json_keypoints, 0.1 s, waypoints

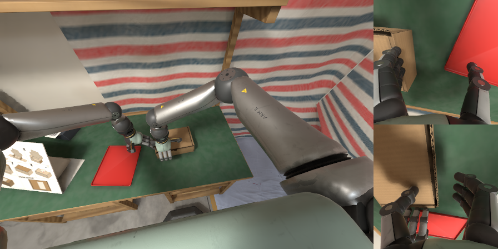R 494 50 828, 9 1 -100, -99 -4 -9, 68, tips 0 -44 145, 23 43 147, 0 42 146, -23 42 146. L 543 190 824, 1 -11 -99, -3 99 -11, 126, tips 0 73 145, 23 -72 146, 0 -72 146, -23 -72 147. Base. Head -10 50. Camera 130 -12 1486, 63 -11 -77, -17 -99 0
{"right": {"points": [482.5, 48.6, 947.9, 537.8, 51.5, 832.7, 449.9, 47.8, 824.3], "thumb": [0.0, -43.6, 144.9], "index": [23.0, 42.7, 146.6], "middle": [0.0, 42.4, 146.3], "ring": [-23.0, 42.5, 146.5]}, "left": {"points": [542.2, 203.3, 942.9, 540.8, 262.2, 815.4, 544.9, 117.1, 832.1], "thumb": [0.0, 73.3, 145.4], "index": [23.0, -71.9, 146.5], "middle": [0.0, -72.0, 146.5], "ring": [-23.0, -72.0, 146.6]}, "base": [0.0, 0.0, 0.000], "head": [-0.173, 0.873]}

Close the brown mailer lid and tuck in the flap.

{"right": {"points": [479.7, 49.4, 944.0, 534.5, 51.9, 829.0, 448.8, 48.2, 820.3], "thumb": [0.0, -40.8, 144.5], "index": [23.0, 43.1, 146.6], "middle": [0.0, 42.8, 146.3], "ring": [-23.0, 42.8, 146.5]}, "left": {"points": [541.9, 201.0, 938.8, 540.0, 261.8, 812.9, 543.5, 118.9, 825.7], "thumb": [0.0, 72.4, 145.4], "index": [23.0, -67.3, 147.5], "middle": [0.0, -68.1, 147.6], "ring": [-23.0, -71.0, 147.4]}, "base": [-0.3, 0.0, 0.000], "head": [-0.183, 0.875]}
